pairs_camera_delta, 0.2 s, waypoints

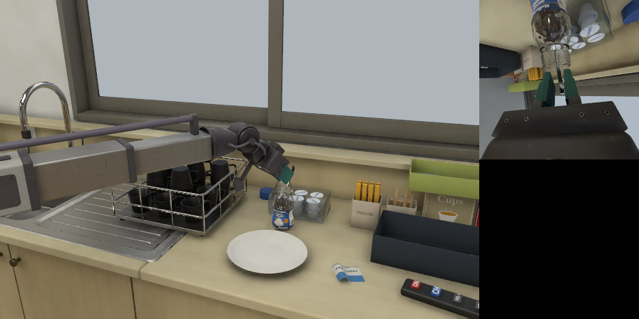R 120 42 1117, 62 52 59, -54 -27 80, 19. Camera 565, -2 -95 -33

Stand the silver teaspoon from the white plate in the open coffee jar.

position x=-25 y=-3 z=-18 rotation rx=+2.0 ry=+0.9 rz=-2.8 grip=+10
